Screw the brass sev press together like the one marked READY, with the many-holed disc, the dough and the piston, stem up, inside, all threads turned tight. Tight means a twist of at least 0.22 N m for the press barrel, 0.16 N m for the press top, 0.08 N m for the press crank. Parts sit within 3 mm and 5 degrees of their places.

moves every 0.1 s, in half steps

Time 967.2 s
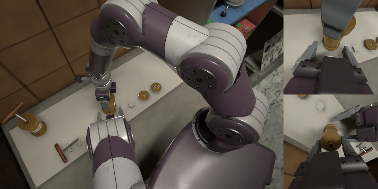C563 R470677333500600500492500400067e497557318 L472696326478557579596500527086e488594270

R501498497500550500514
R501498497500522500512
hold
hold
hold
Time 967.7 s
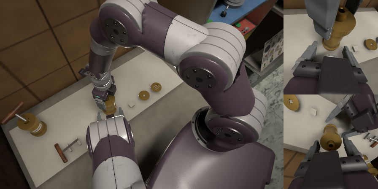C563 R470677333500600500469500405079e497557318 L472696326478557579596500527086e488594270

hold
R502498499500450500500
R502498499500402500500
R501498497500380500500
R501498497501378502500
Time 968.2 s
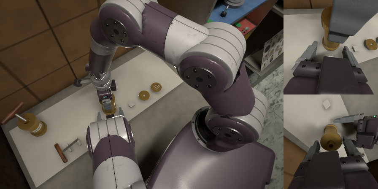C563 R470677333500600500535500406079e497557318 L472696326478558579596500527086e488594270

R501498497501376502500
R502498496500378500500
R501498497500378500500
R501500497500378500500
R501500497500378500500
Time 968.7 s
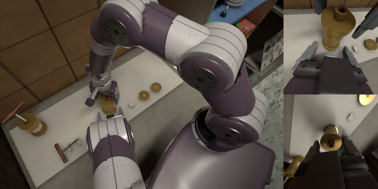C563 R471677333500600500599500489079e497557318 L472696326478558579596500527086e488594270

R501498497500376500500
R502498499500376500500
R502498499500378500500
R501498497500378500500
R501498497500376500500
